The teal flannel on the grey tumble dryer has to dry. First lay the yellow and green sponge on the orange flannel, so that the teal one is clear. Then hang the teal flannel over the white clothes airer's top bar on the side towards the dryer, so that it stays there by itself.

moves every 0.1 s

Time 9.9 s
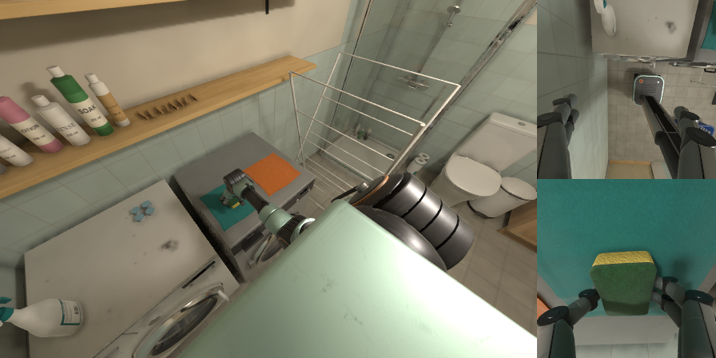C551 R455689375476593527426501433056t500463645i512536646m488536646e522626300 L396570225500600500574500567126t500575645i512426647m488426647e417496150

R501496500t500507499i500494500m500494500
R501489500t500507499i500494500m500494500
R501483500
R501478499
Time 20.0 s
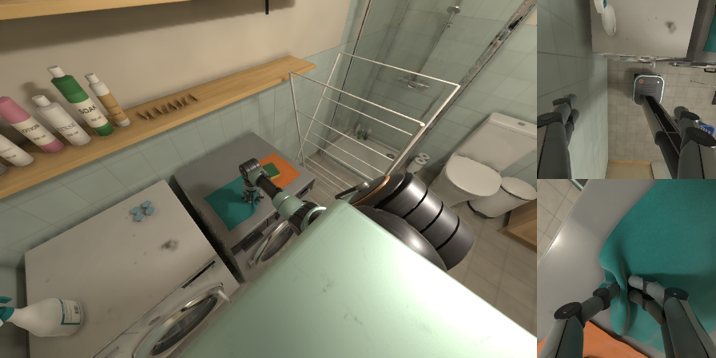C551 R481692373497600502400497507012t500481645i512511646m488510647e531624310 L395570225500600500574500567126t500575645i512426647m488426647e417496150

Rt500503501i500496501m500495500
Rt500503500i500496500m500495500
Rt500504500i500495500m500495500
Rt500504500i500495500m500495500
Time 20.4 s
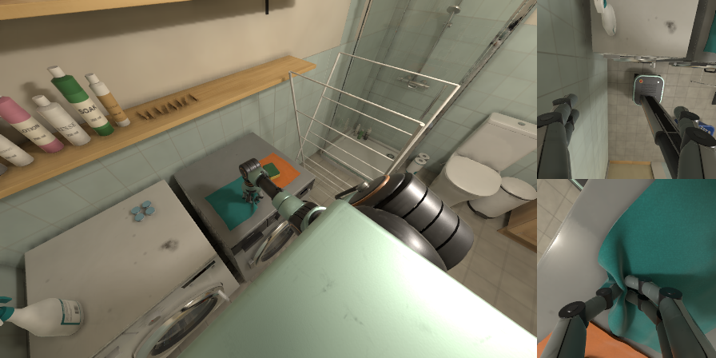C551 R480692373497600502400497507003t500485645i512506646m488505647e531624310 L395570225500600500574500567126t500575645i512426647m488426647e417496150

Rt500502500i500495500
Rt500505498i500496498m500495498
Rt500517493i500487494m500486493
Rt500527486i500480489m500478488
Rt500530483i500478487m500476486
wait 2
R502501498
R502496498
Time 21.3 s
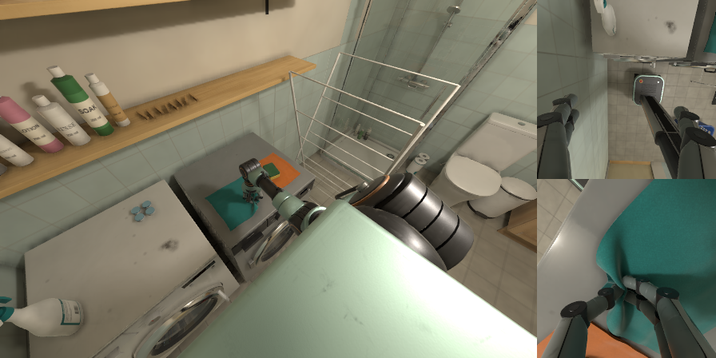C551 R481691373497600502400497507000t500487645i512502646m488503647e531624310 L395570225500600500574500567126t500575645i512426647m488426647e417496150

R502488499
R502478500
R502470500
R501465499
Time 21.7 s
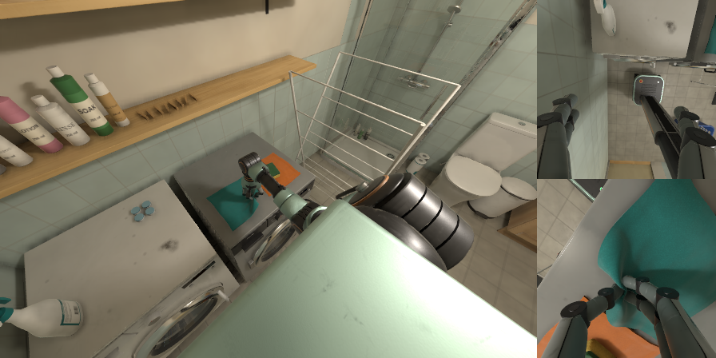C551 R481681373497600502400497507000t500487645i512502646m488503647e533624309 L396570225500600500574500567126t500575645i512426647m488426647e417496150

R500463499
R500463500
R501468500
R501474499
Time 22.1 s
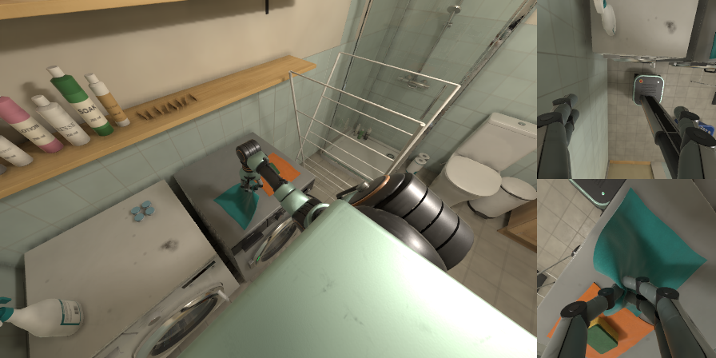C551 R481667373497600502400497507000t500487645i512502646m488503647e534623312 L396570225500600500574500567126t500575645i512426647m488426647e417496150

R501482499
R501491500
hold
hold
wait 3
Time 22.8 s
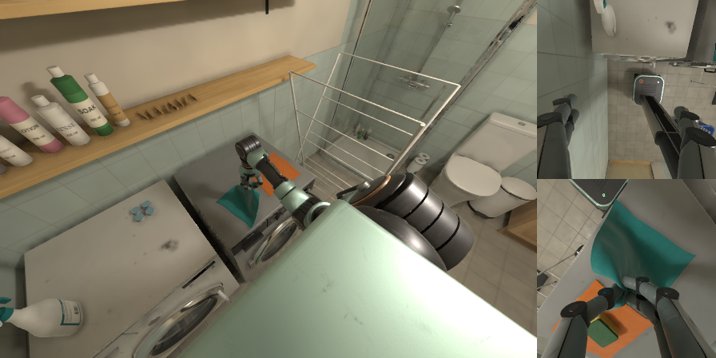C551 R481663373497600501400497507000t500487645i512502646m488503647e534622313 L396570225500600500574500567126t500575645i512426647m488426647e417496150

hold
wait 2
R501491501504499499500
R501481502509498497500
R501472502512498495500
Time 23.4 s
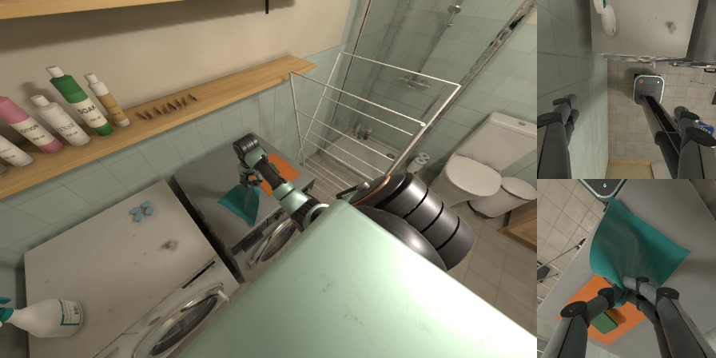C551 R481658373500599510400499505000t500487645i512502646m488503647e533623311 L396570225500600500574500567126t500575645i512426647m488426647e417496150

R501466502514498494500
R500462504517497493500
R501461505518497493500
R503460505517497493500
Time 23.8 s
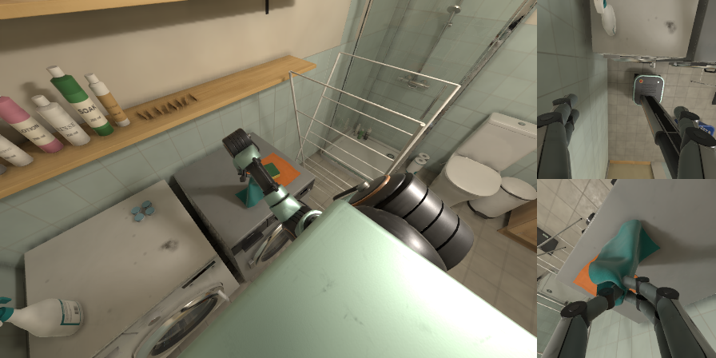C551 R481642376508594534400508502000t500487645i512502646m488503647e526625306 L396570225500600500574500567126t500575645i512426647m488426647e418496150

R504459505517497492500
R506456506517497491500
R507455507516497491500
R509454509516497490500
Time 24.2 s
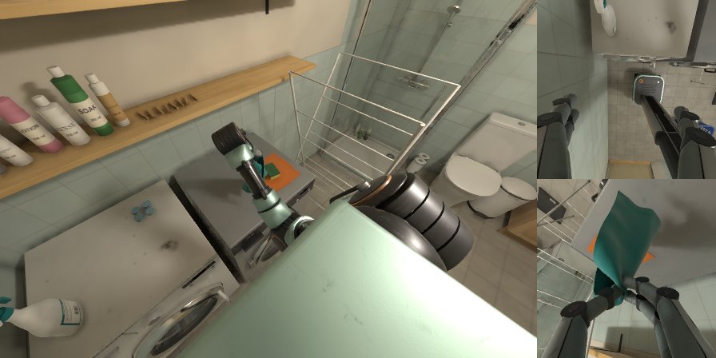C551 R484623380517581556402521500000t500487645i512502646m488503647e517624301 L396570225500600500574500567126t500575645i512426647m488426647e418496150

R512452510516497489500
R515451511515497489500
R517452512513498489500
R518452513511499489500
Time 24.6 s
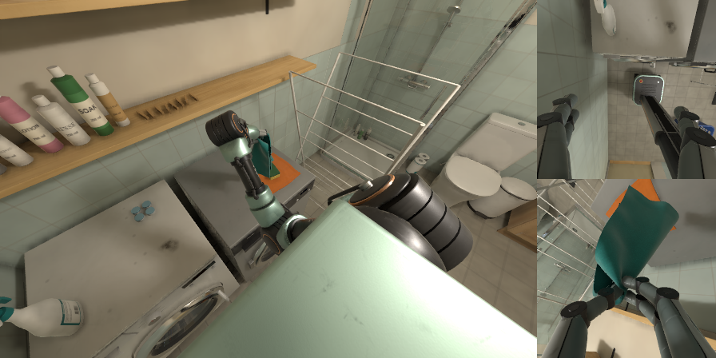C551 R489604385525566571406534502000t500487645i512502645m488502647e511622301 L396570225500600500574500567126t500575645i512426647m488426647e418496150

R520452513510499488500
R523454514508500488500
R525455515507501488500
R527456515505501488500
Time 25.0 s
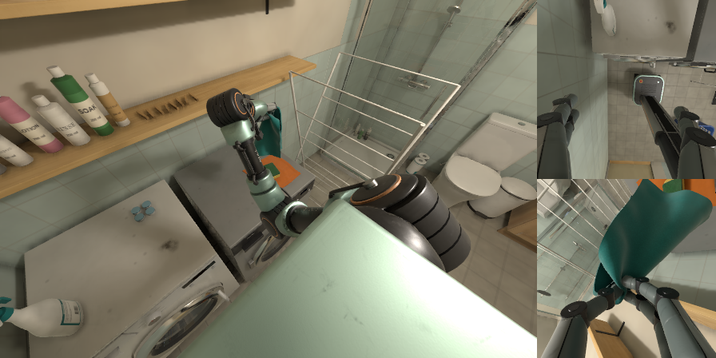C551 R498583391536551578414550506000t500487645i512502645m488502647e510617311 L396570225500600500574500567126t500575645i512426647m488426647e418496150

R528457515503501488500
R529458515502502488500
R530458515501502488500
R530458515501502488500
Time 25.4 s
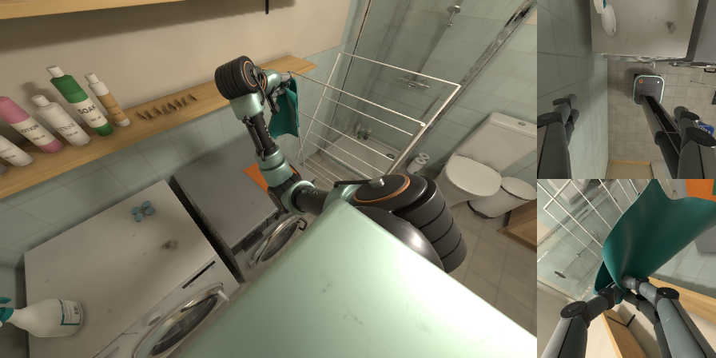C551 R512563398547541579426566510000t500487645i512502645m488502646e515609326 L396570225500600500574500567126t500575645i512426647m488426647e417496150

R530458515501502488500
R530458516501502488500
R529459515501502488500
R531458515502502487500
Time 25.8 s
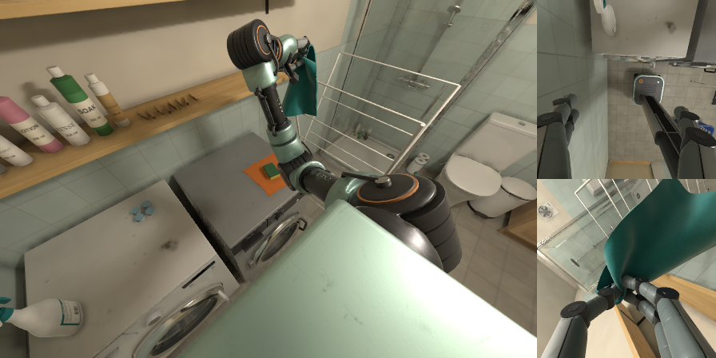C551 R525544405556530577439579513000t500487645i512502645m488502646e522598338 L396570225500600500574500567126t500575645i512426647m488426647e417496149

R531458515502502488500
R530459515501502488500
R531458516501502488500
R531461517500502488500
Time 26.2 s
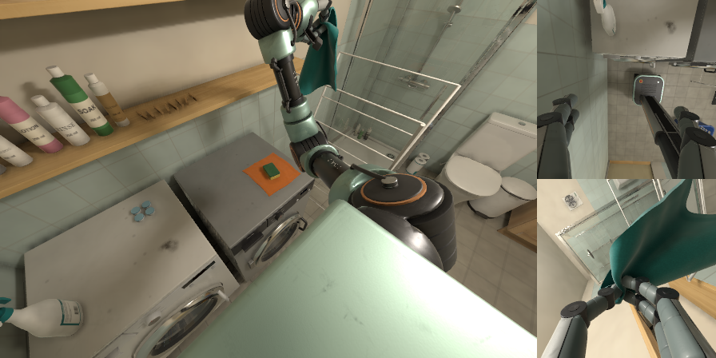C551 R538527413563519576455588516000t500487645i512502645m488502646e530587347 L396570225500600500574500567126t500575645i512426647m488426647e417496149

R533462519500502488500
R536466521499502489500
R538470523497501490500
R540475525496501491500
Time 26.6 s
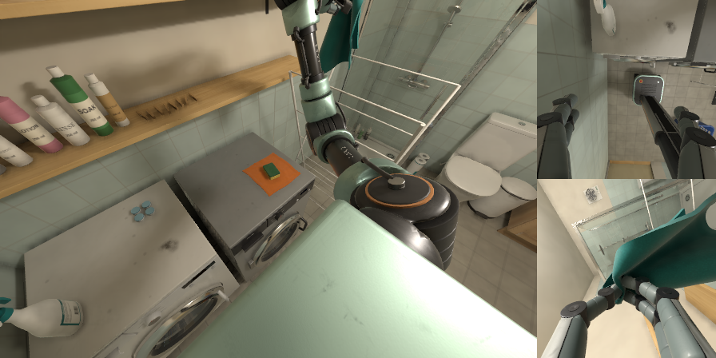C551 R554512423567511573470594513000t500487645i512502645m488501646e540576352 L396570225500600500574500567126t500575645i512426647m488426647e417496149

R541480527495501491500
R542485529494501492500
R542490530493501494500
R542495531493501495500
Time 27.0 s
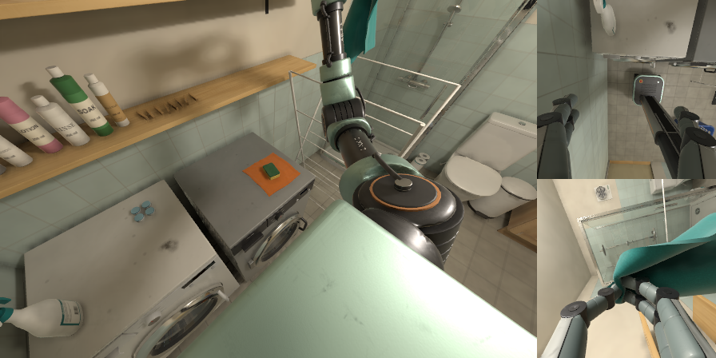C551 R572507436570512571480598504000t500487645i512502645m488501646e549567353 L396570225500600500574500567126t500575645i512426647m488426647e417496149

R542499532492501495500
R539509529492501496500
R535520526492501496500
R523534517494500497500
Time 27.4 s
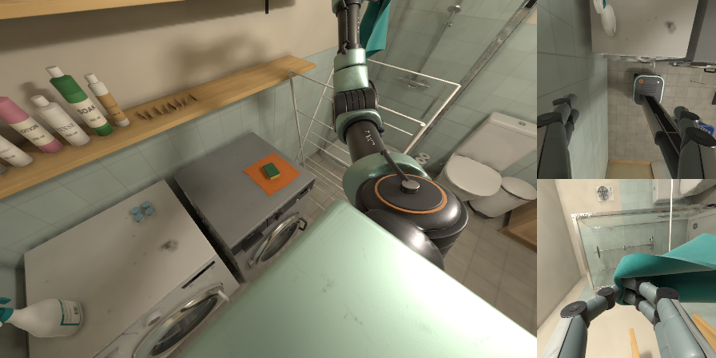C551 R587512447572515568485599494000t500487645i512502645m488501646e553561354 L396570225500600500574500567126t500575645i512426647m488426647e417496149

R511546507496500498500
R501550498
R495550493499500500500
R492550490
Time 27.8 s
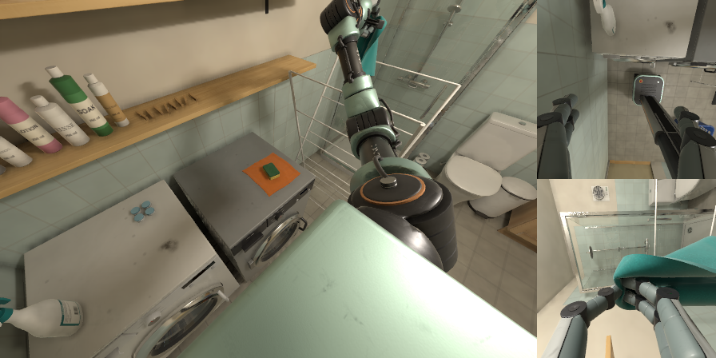C551 R588536448572517567487599490000t500487645i512502645m488501646e566571348 L396570225500600500574500567126t500575645i512426647m488426647e417496149

R491550489499501500500
R488548487
R484545485
R481539481499500501500
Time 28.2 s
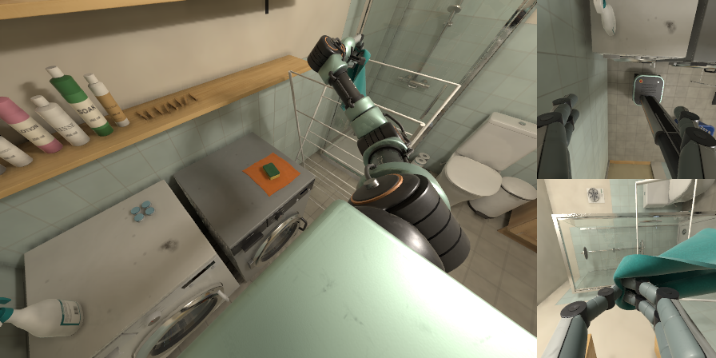C551 R583555444573516567487599490000t500487645i512502645m488501646e576579342 L395570225500600500574500567126t500575645i512426647m488426647e417496150

R478532478
R476527475
R474525474499500500500
R477525477
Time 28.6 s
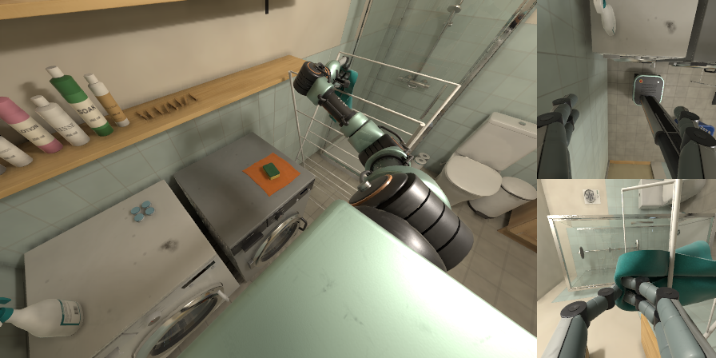C551 R571570433572517567487598489000t500487645i512502645m488501646e579585338 L395570225500600500574500567126t500575645i512426647m488426647e417496150

R481528481
R488530488
R494532493
R500532497
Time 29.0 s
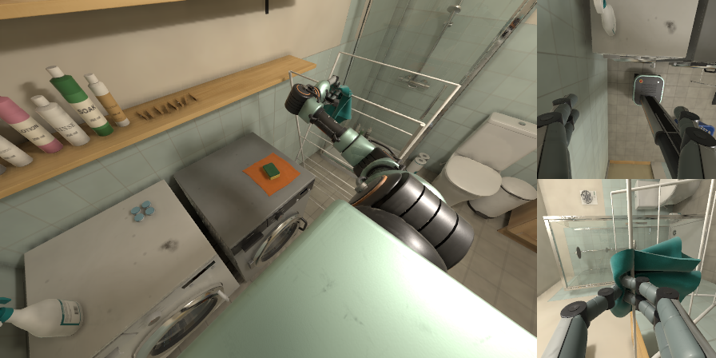C551 R567583429573518567487598488000t500487645i512502645m488501646e577593334 L395570225500600500574500567126t500575645i512426647m488426647e417496150

R503532500499501500500
R504533502
R504532502
R504532502
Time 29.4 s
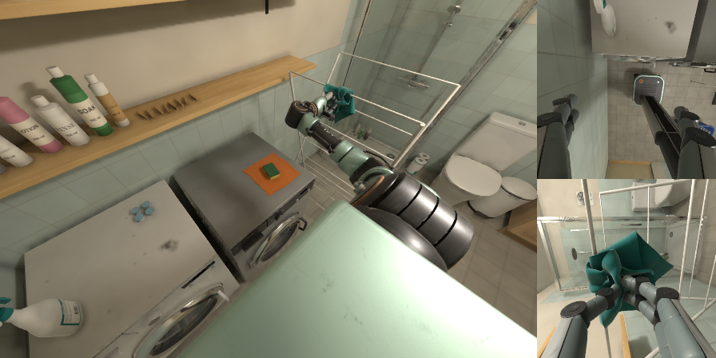C551 R568596430573518566487598488000t500487645i512502645m488501646e575599331 L395570225500600500574500567126t500575645i512426647m488426647e417496150

R503529502
R503523501
R503516500
R502507500
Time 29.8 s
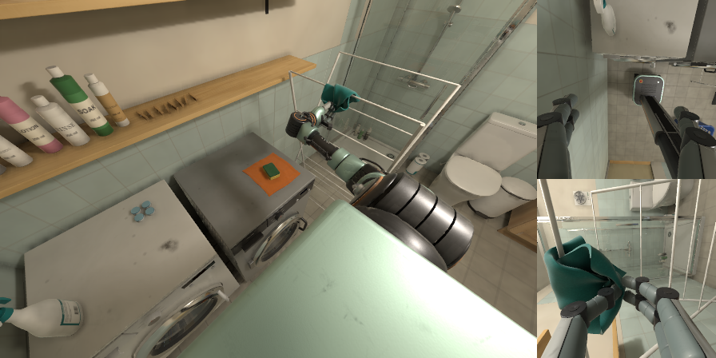C551 R569607431573518566487598488000t500487645i512502645m488501646e573603328 L395570225500600500574500567126t500575645i512426647m488426647e417496150

hold
hold
hold
hold
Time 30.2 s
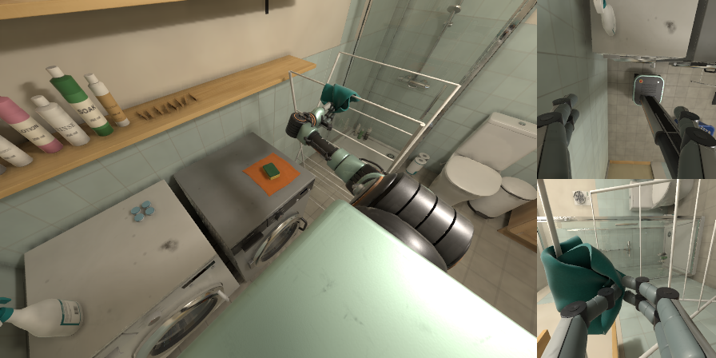C551 R569607431573518566487598488000t500487645i512502645m488501646e573603328 L395570225500600500574500567126t500575645i512426647m488426647e417496150

R500498498
hold
R501498498
hold
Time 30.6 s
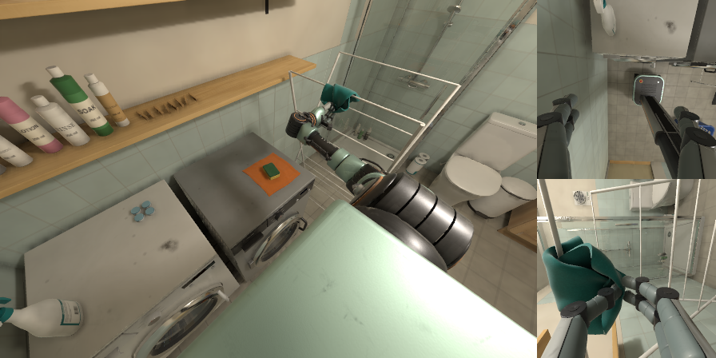C551 R569607431573518566487598488000t500487645i512502645m488501646e573603328 L395570225500600500574500567126t500575645i512426647m488426647e417496150

hold
R500499499
hold
hold
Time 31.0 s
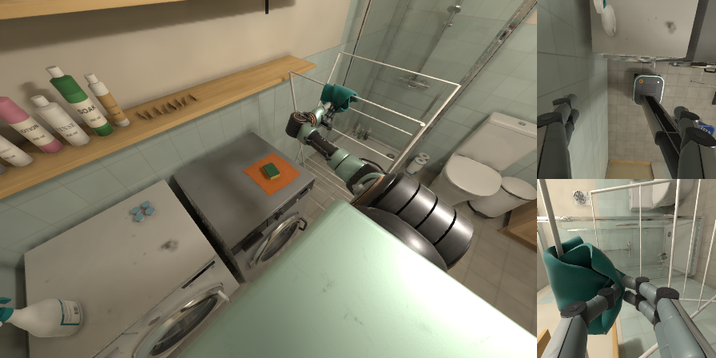C551 R569607431573518566487598488000t500487645i512502645m488501646e573603328 L395570225500600500574500567126t500575645i512426647m488426647e417496150

hold
hold
hold
Rt500528484i500480488m500479487
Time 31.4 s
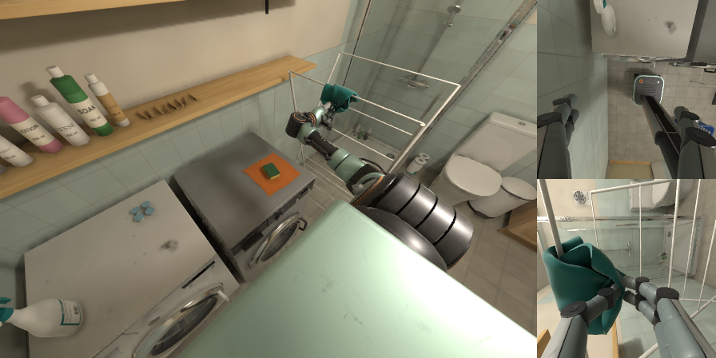C551 R569607431573518566487598488000t500487645i512502645m488501646e573603328 L395570225500600500574500567126t500575645i512426647m488426647e417496150

Rt500518490i500490494m500489493
Rt500502498i500508500m500508499
Rt500491500i500519501m500519500
Rt500488501i500520501m500520500
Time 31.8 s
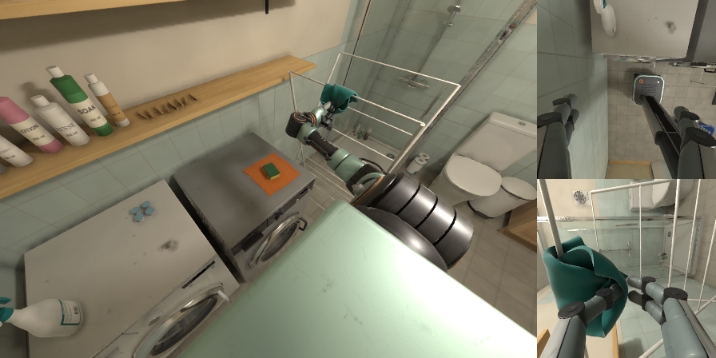C551 R569607431573518566487598488012t500484644i512513646m488513646e573603328 L395570225500600500574500567126t500575645i512426647m488426647e417496150

Rt500489502i500515501m500516501
Rt500495501i500506501m500507501
Rt500499500m500501500
R499499497t500495500i500505500m500505500
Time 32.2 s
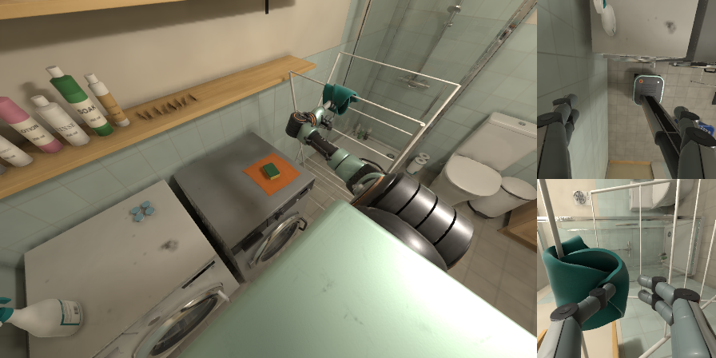C551 R569607431573518566487598488030t500476645i512523647m488523646e573603328 L395570225500600500574500567126t500575645i512426647m488426647e417496150

R494500493t500486500i500513500m500513500
R488501488t500481500i500519500m500519500
R482501482t500485500m500515500
R478501478
